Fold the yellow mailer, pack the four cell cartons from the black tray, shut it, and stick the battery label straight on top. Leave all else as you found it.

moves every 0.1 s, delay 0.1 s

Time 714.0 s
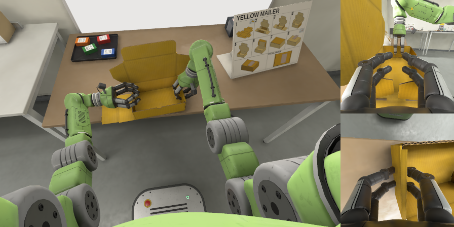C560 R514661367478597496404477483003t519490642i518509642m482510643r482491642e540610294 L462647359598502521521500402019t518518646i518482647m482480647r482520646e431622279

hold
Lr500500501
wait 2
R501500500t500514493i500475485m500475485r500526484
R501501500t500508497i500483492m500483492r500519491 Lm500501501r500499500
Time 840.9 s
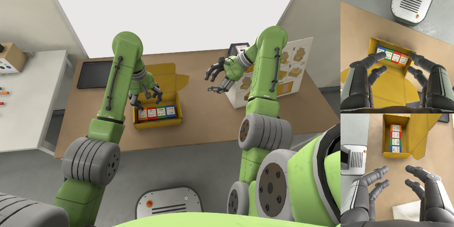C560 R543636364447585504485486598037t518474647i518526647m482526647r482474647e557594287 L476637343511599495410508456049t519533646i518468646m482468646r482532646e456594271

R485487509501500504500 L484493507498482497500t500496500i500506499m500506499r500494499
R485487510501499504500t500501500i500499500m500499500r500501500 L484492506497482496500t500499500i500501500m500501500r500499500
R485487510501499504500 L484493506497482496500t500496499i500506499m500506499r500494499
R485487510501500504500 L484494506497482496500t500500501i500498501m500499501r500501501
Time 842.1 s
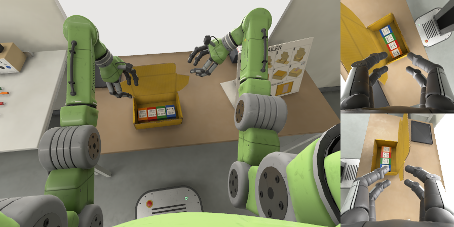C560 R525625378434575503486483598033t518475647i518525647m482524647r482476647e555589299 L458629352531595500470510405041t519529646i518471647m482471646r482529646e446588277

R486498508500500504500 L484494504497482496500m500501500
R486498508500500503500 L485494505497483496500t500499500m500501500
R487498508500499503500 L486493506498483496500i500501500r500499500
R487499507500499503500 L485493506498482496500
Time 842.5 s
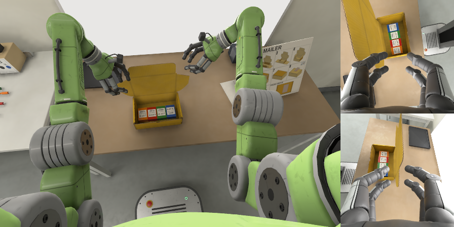C560 R518625382430571502486483598033t518475647i518525647m482524647r482476647e554588304 L451627355536593505500506400040t519528647i518471647m482472646r482529647e442586278

R491499504 L485493506497482496500t500499500i500501500m500501500r500498500
L485493506497482496500t500499500i500502500m500502500
L485494506498482497500t500496499i500506499m500505499r500494499
L487494506499484496500t500499500i500502500m500502500r500499500
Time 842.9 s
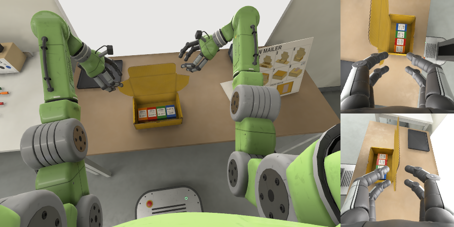C560 R516625383429570502486483597033t518475647i518525647m482524647r482476647e553588305 L444624359539591512526501403036t519526647i518474647m482474646r482526646e439584278

L492497509502493493500
L496500512506503491500t499500500i500501500r500500501
R500500499 L498503514509507491500t500499500i500499500
L499504515509508490500i500501500r500499500
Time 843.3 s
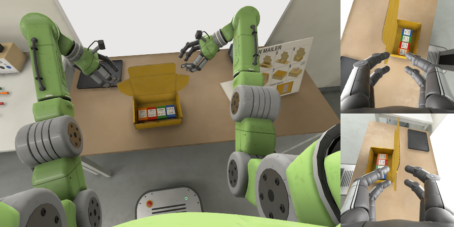C560 R516625383429570502486483597033t518475647i518525647m482524647r482476647e553588305 L442624364550585518528504404034t518525647i518475646m482475646r482525647e435586281

L499504514509508490500i500500501m500501500
L499503514510508490500t500499500i500501500r500499499
L500503514510507490500t500496499i500505498m500505499r500494498
L501503513509507490500t500499500i500501500m500501500r500499500
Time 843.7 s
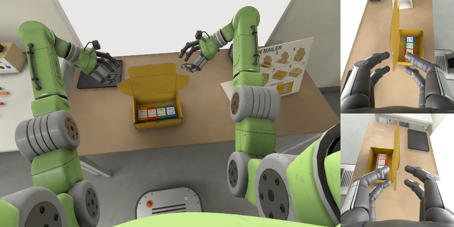C560 R516625383429570502486483597033t518475647i518525647m482524647r482476647e553588305 L443625371564574521518513402031t518524646i518477646m482476646r482523646e430588285

L500502508
L500500502502501498500i500498501
hold
Lr500501500
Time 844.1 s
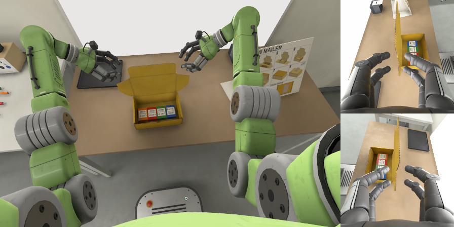C560 R516625383429570502486483597033t518475647i518525647m482524647r482476647e553588305 L443626373569569522515516402031t518523646i518476647m482477646r482523646e429589287

hold
hold
L501500499
L501500500
hold
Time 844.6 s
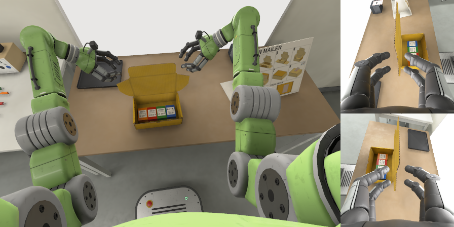C560 R516625383429570502486483597033t518475647i518525647m482524647r482476647e553588305 L443626373568569522515517402031t518523646i518476647m482476646r482524646e429589287

hold
hold
R494505500e500499502 L507505501e502507503
R489511501 L513510503
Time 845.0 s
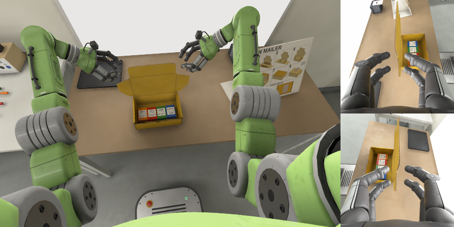C560 R515625384429570502486483597033t518475647i518525647m482524647r482476647e553588305 L444626374568569522515517403031t518523646i518476647m482476646r482524646e429589288

R486514501 L515513505
R485514501 L515512506
R486515500500501500500 L515512505
R487513499 L514511504
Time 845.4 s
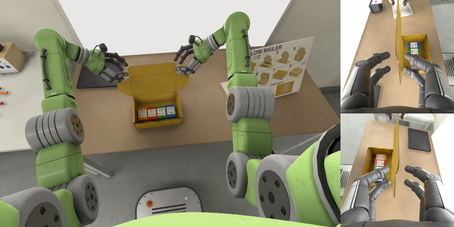C560 R510631384429570502486483598033t518475647i518525647m482524647r482476647e551589306 L450631376568569522515516402031t518523646i518476647m482476646r482524646e431592289

R492507498 L509506502
R498502498 L503502500
Re500513502 Le499504504
hold
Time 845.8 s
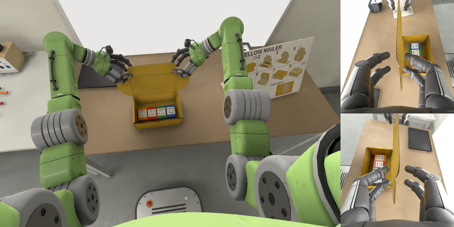C560 R507633384429570502486483598033t518475647i518525647m482524647r482476647e549592305 L453634377568570522515516402031t518523646i518476647m482476646r482524646e433594289

R500500499
hold
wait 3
R501498498 L500498499
hold
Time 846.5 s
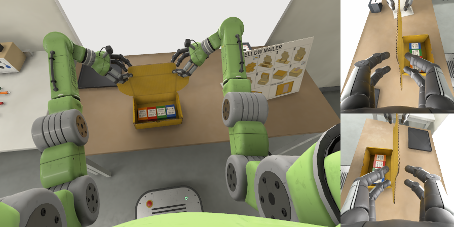C560 R507633384429570502486483598033t518475647i518525647m482524647r482476647e549595306 L453634377568569522515517402031t518523646i518476647m482476646r482524646e433594289

hold
L500499498500501500500
hold
Rt500505500i500495500m500495500r500505500 Lt500496500i500504500m500504500r500496500
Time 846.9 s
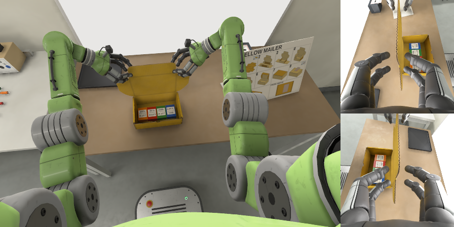C560 R507633384429570502486483598033t518475647i518525647m482524647r482476647e549595305 L452633377569569522514516402031t518523646i518476647m482476646r482524646e433594290

R499499499 Lt500494498i500510497m500508498r500491498
Rt500502499i500496499m500496499r500504499 L500499498t500499500i500502500m500501500r500498500
Rt500509497i500485495m500485495r500515495 Lt500496500i500506499m500505499r500495499
Rt500501500i500499500m500499500r500501500 Lt500489496i500515494m500515494r500485494
